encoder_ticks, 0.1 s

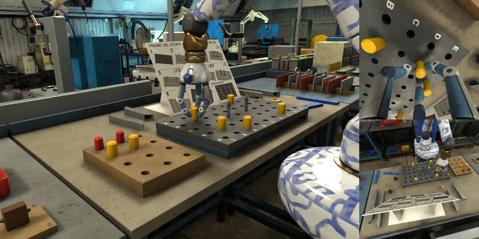R joints 2 28 7 100 -4 53 7, 525 30 69, 0 0 -100, 100 0 0, 16, tips 0 -16 146, 16 11 146, -11 7 146. Torso joints 506. Base. Camera -33 635 298, 69 -66 -29, -70 -72 -2
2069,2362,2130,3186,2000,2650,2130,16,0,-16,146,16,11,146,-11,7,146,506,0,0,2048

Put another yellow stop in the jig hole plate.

2069,2368,2130,3191,1999,2638,2130,2,0,3,135,-11,-6,127,12,-2,132,506,0,0,2048
